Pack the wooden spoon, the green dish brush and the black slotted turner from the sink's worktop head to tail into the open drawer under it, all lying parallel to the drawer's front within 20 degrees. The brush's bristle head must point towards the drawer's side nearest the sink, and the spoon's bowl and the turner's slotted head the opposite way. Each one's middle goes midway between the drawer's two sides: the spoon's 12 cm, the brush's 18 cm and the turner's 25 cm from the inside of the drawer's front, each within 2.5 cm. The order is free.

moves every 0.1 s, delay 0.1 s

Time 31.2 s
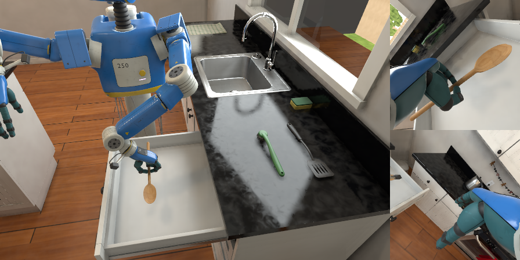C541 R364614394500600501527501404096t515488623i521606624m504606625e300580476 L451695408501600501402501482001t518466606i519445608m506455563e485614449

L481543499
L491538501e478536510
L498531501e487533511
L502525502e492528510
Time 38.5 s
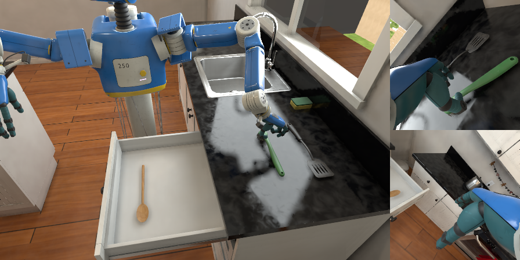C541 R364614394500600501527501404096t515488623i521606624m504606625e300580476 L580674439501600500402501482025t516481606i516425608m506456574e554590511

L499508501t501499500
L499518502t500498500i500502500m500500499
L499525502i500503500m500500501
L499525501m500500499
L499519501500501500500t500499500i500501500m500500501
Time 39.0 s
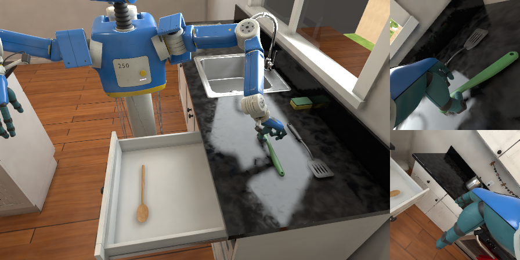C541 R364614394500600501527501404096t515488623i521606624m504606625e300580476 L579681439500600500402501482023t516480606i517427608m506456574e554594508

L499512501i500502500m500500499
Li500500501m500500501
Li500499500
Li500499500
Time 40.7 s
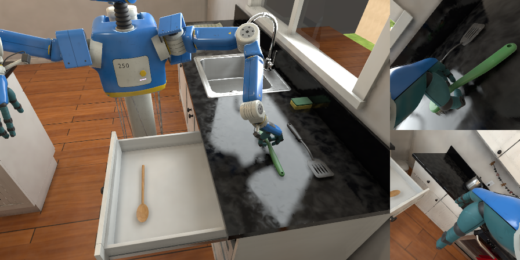C541 R364614394500600501527501404096t515488623i521606624m504606625e300580476 L579685439500600500402501483010t517472606i518438608m506457575e554595508

Lt500496500i500505500
Lt500496500i500505500
Lt500500499i500501499m500500499
Lt500498498i501503497m500500498
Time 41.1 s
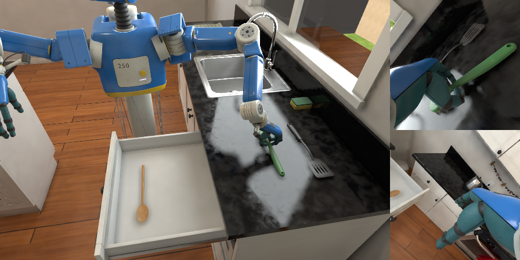C541 R364614394500600501527501404096t515488623i521606624m504606625e300580476 L579685439500600500402501483005t518470607i518441609m506456574e554595508

Lt500496497i501505496m500500497
Lm500500497
Lt500495498i501506498m500500497
Lm500500497
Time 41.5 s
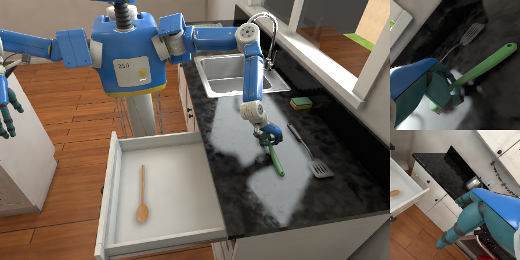C541 R364614394500600501527501404096t515488623i521606624m504606625e300580476 L579686439500600501402501483004t518468606i518441607m506456571e554595508

Lm500500497
Lm500500497
hold
Lm500500497
hold
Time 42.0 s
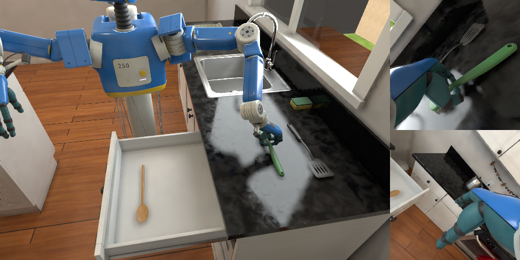C541 R364614394500600501527501404096t515488623i521606624m504606625e300580476 L579685439500600500402501483003t518467606i518441608m506456567e554595508

Lm500500497
L499498501
L499495501e499495499
L499490501t500497498m500499499
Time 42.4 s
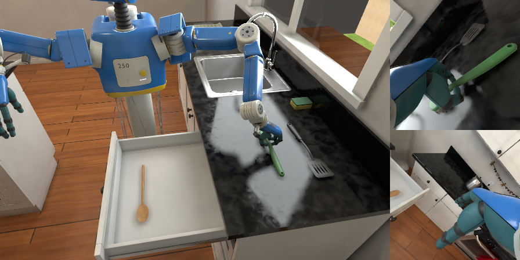C541 R364614394500600501527501404096t515488623i521606624m504606625e300580476 L579685439500600501402501483003t518467606i518441608m506456564e554595508

L499480500
L497474501
L490471499
L485475499
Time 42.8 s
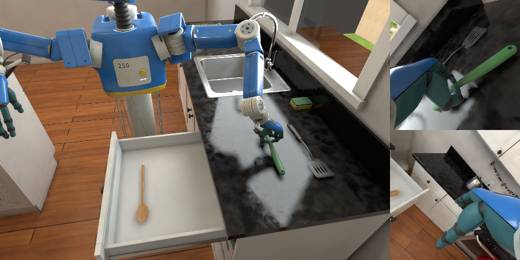C541 R364614394500600501527501404096t515488623i521606624m504606625e300579477 L579679439500600500402501483004t518467606i518441608m506455563e554592509

L485483499
L489490499
L493495500
hold
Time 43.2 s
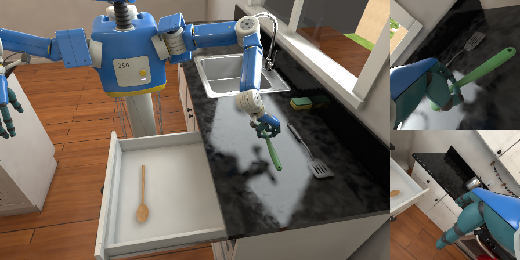C541 R364614394500600501527501404096t515488623i521606624m504606625e300579477 L574673439501600500402501483004t518467606i518441608m506455563e554589510

hold
hold
L490498499i501507496
L479498497
L465498494
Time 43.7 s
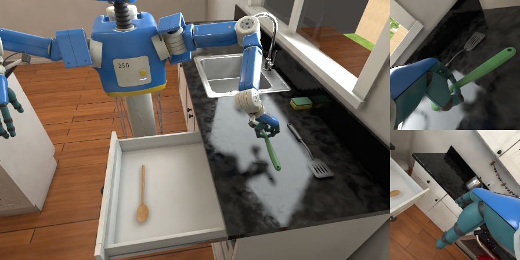C541 R364614394500600501527501404096t515488623i521606624m504606625e300579477 L572672438500600500402501482004t518467606i518441608m506455563e554589510

L457498493e494498482
L448498492e492497477
Re499504498 L445498492e490498473
L443498492e488501470
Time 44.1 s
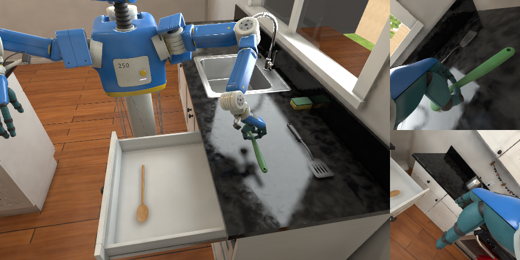C541 R364614394500600501527501404096t515488623i521606624m504606625e300579477 L556672435501600500402501483004t518467607i518442608m506455563e552589504

L441499491e485503467
Re500502499 L440499491e483504465
L440499491e480505464
Re501497501 L441498492e478504463
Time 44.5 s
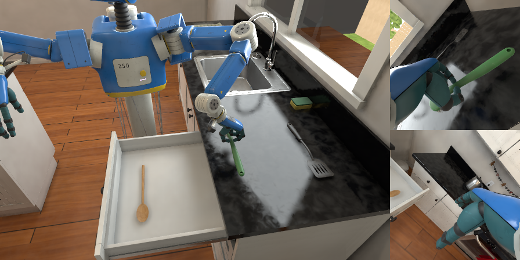C541 R364614394500600501527501404096t515488623i521606624m504606625e300581476 L533672431501600500402501483004t518467607i518442608m506455563e547589492

L440498492500499500500e474505462
L440497491e471505462
L442498492e469506464
Re500502499 L444501492e467508467
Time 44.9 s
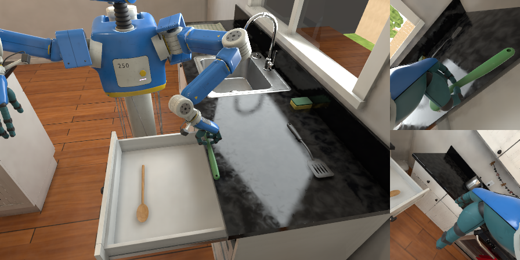C541 R364614394500600501527501404096t515488623i521606624m504606625e300580476 L510672427501600500402501482004t518467607i518442608m506455563e537591477

L445506493e465511468
L446513494e463516469
Re500501499 L446518494e460519471
L449525495e458523473
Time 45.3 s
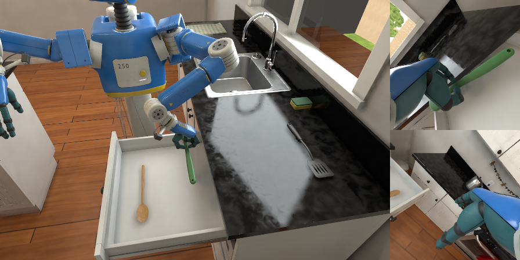C541 R364614394500600501527501404096t515488623i521606624m504606625e300580477 L488674423501600500402501482004t518467607i518442608m506455563e524595464

L452530495
L455534494
L459539495
L465542495
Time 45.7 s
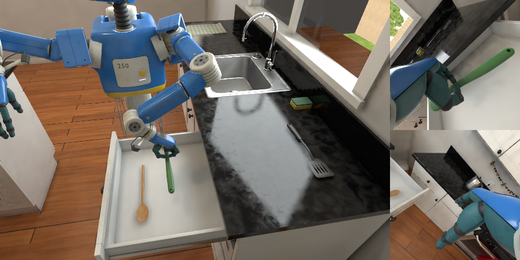C541 R363614394500600501527501404096t515488623i521606624m504606625e300579477 L466688420501600501402501482004t518467607i518442608m506455563e503609453

L472544496
L482544497e472530498
L490543500e478528501
Re499503498 L497536500e486523502
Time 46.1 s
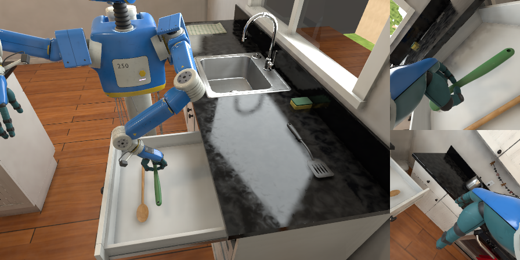C541 R363614394500600501527501404096t515488623i521606624m504606625e300579477 L456704418501600501402501482004t518467607i518442608m506455563e493619451

L500528501e491519503
L501522501e493516503
L501518501e493513503
L501514501
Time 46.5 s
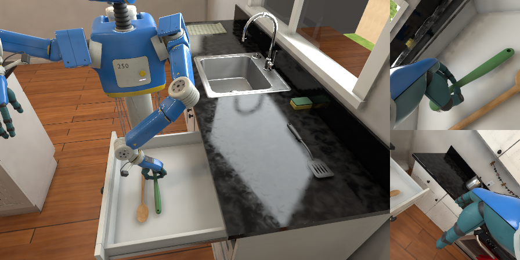C541 R363614394500600501527501404096t515488623i521606624m504606625e300580477 L455717417501600501402501482004t518467607i518442608m506455563e489627452

L501508500
L500505501
L500504501500500501500
hold
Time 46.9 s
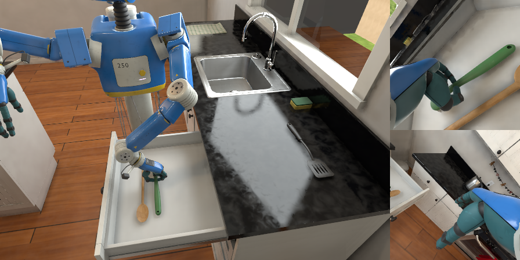C541 R363614394500600501527501404096t515488623i521606624m504606625e300579477 L455720417501600500402501482003t518466605i518441608m506455563e487629452

hold
Lt500499500
L501503501
L501501501
L501500501i501504498
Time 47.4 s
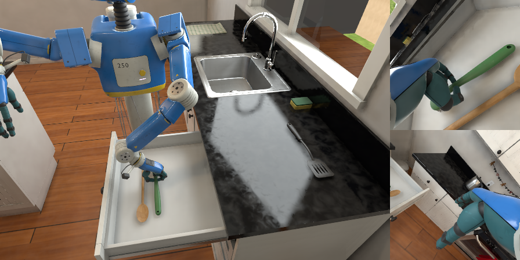C541 R363614394500600501527501404096t515488623i521606624m504606625e300579477 L455720417500600500402500482003t518466605i518441608m506455563e488629452

Lt500500499i500501500
Lt500502501i500498500
Lt500505501i500496500
Lt499509501i499490500m500501503
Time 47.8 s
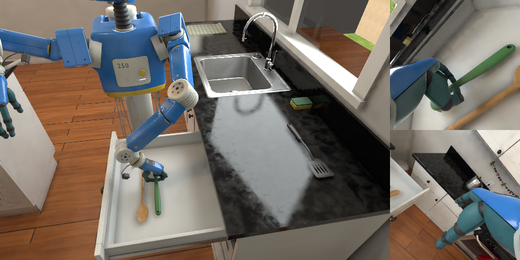C541 R363614394500600501527501404096t515488623i521606624m504606625e300579477 L455720417500600500402500482005t518468605i518439608m506455563e488629452

Lt499509500i499490499m500500506
Lt499504500i499494500m500500506
Li500499500m500500506
L501494501m500501505
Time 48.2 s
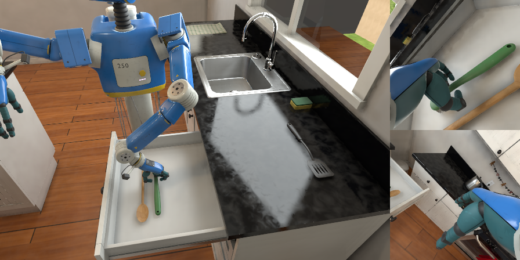C541 R363614394500600501527501404096t515488623i521606624m504606625e300579477 L455721417500600500402500482018t517476606i517429607m506456569e488629453

L501487501i500501500m500501504
L501476501
L501465501
L504457502e512472496
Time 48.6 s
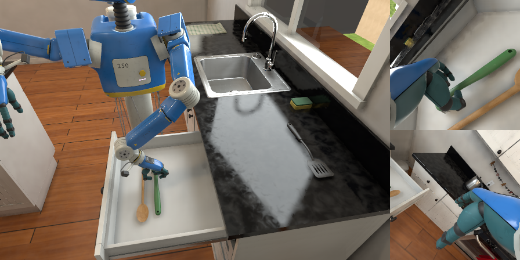C541 R363614394500600501527501404096t515488623i521606624m504606625e300579477 L455715417500600500402500482017t517476606i517431608m506457574e490627452

Re499505498 L509453504e517468497
L518453506e524467500
L529453509i500499500
L538455511t500501500
